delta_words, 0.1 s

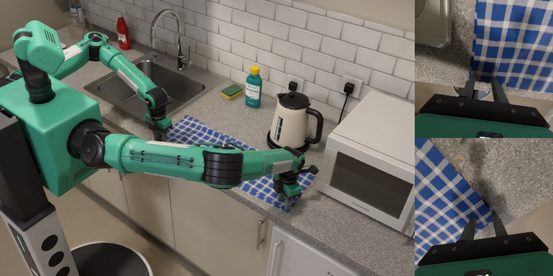R 257 1123 997, 1 100 0, 37 0 -93, 38. L -215 1123 1359, 0 100 -1, 77 0 -64, 38. Camera 1139, -1 64 77, 100 1 0

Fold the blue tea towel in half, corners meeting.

R right 1 up 20 near 1 tipaway 0 L left 1 up 20 away 1 tipaway 0
